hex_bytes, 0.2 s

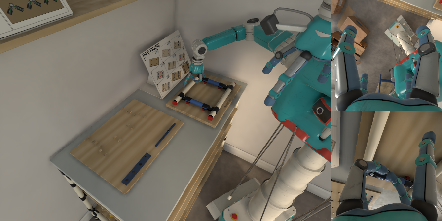R 177 699 971, -1 100 0, 58 0 -82, 5, tips 0 -9 111, 81 0 120, 0 9 112, -85 0 118. L 248 225 291, 0 100 0, -45 0 89, 126, tips 0 73 123, 73 0 123, 0 -73 123, -73 0 123. Base. Camera 1616, 0 70 72, 100 0 0

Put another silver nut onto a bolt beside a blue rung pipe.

A986AC83C7E480579AFF8800800800800800800800800800800800800800800800800800800000800800800800800800800800800800800800800800800
